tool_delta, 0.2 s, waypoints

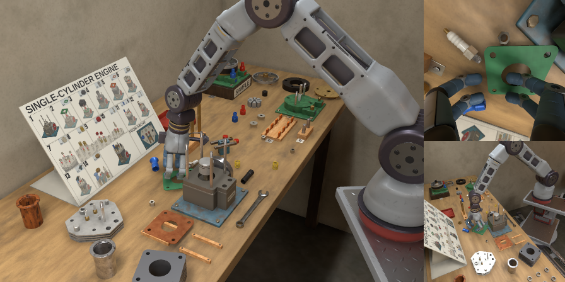R -118 754 1064, -17 99 -2, 14 0 -99, 36, tips 18 -26 130, 18 26 130, -18 26 130, -18 -26 130. Base. Camera 761, 0 52 86, 100 0 0

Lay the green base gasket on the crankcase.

R501500507500500500501t500499501i500501500m500500500r500500501 B500500500
